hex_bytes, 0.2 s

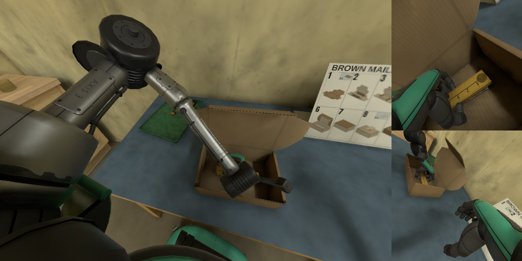R 455 315 78, -13 97 19, -54 -23 81, 71, tips 15 4 125, 21 90 125, 4 90 125, -12 91 121, -27 90 109. L 115 473 210, 0 100 0, -23 0 -97, 18, tips 18 -24 107, 17 -68 108, 6 -45 63, -10 -43 56, -22 -41 51. Base. Head 25 40. Camera 1284, -4 73 68, 100 6 0

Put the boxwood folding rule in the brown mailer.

80080080080080080042680080080080080080080080080080080080080080080080580D6B7800800800CD080284180D7FC7C080D800800800800800800800800800800800800800800
